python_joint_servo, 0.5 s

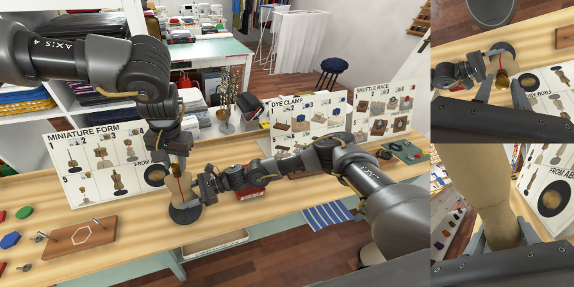R joints 67 31 -112 97 6 17 -121, 463 27 87, -1 96 -26, 100 1 0, 58. L joints 116 3 -105 103 -71 23 164, 463 23 265, 0 0 -100, 42 91 0, 35. Torso joints 806. Base. Camera 131 -19 656, 70 -16 -69, -22 -97 0
right.servo_j([1.171, 0.535, -1.956, 1.700, 0.104, 0.297, -2.115])
right.gripper.move(0.058)
left.servo_j([2.030, 0.061, -1.831, 1.793, -1.246, 0.399, 2.870])
left.gripper.move(0.035)
torso.move(0.806)
base.move(0.000, 0.000, 0.000)

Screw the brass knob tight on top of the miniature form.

right.servo_j([1.171, 0.535, -1.957, 1.700, 0.103, 0.301, -2.115])
right.gripper.move(0.048)
left.servo_j([2.042, 0.058, -1.846, 1.794, -1.228, 0.407, 2.667])
left.gripper.move(0.000)
